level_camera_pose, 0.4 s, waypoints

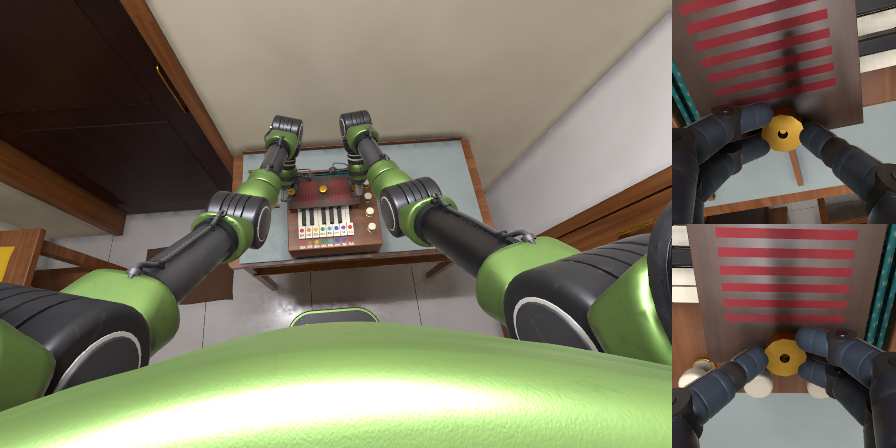R 64 882 478, -1 100 1, -19 -1 98, 17, tips 0 -19 145, 12 16 145, -12 15 146. L -149 882 461, -1 100 1, -24 1 -97, 17, tips 0 19 145, 12 -16 145, -12 -16 145. Base. Camera 1044, 0 93 36, 100 0 0
R516720370499600501481499598017t500500500i500500500m500500500 L463721365499600501476501403017t500500500i500500500m500500500 B500500500

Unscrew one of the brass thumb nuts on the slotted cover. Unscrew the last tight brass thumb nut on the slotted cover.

R516720370500600500405500530003t500512496i500494498m500494498 L463720365500600500574500432002t500488496i500506498m500506498
